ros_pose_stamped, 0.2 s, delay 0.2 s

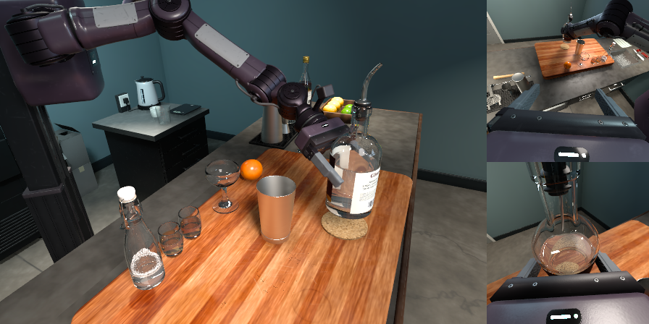R 663 -608 194, 28 -82 -50, -94 -33 1, 92. L 419 87 447, 23 -78 -58, -94 -33 7, 110. Camera 327 -1044 495, 22 86 -47, 96 -27 -4
right_pose: {position: {x: 0.6633, y: -0.6075, z: 0.1938}, orientation: {x: 0.707, y: -0.499, z: 0.407, w: 0.293}}
right_gripper: {position: 0.0919}
left_pose: {position: {x: 0.4187, y: 0.0869, z: 0.4467}, orientation: {x: 0.734, y: -0.501, z: 0.354, w: 0.290}}
left_gripper: {position: 0.1100}

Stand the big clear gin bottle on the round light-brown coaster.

right_pose: {position: {x: 0.6685, y: -0.5925, z: 0.1603}, orientation: {x: 0.705, y: -0.499, z: 0.409, w: 0.294}}
right_gripper: {position: 0.0807}
left_pose: {position: {x: 0.4174, y: 0.0873, z: 0.4468}, orientation: {x: 0.734, y: -0.501, z: 0.355, w: 0.290}}
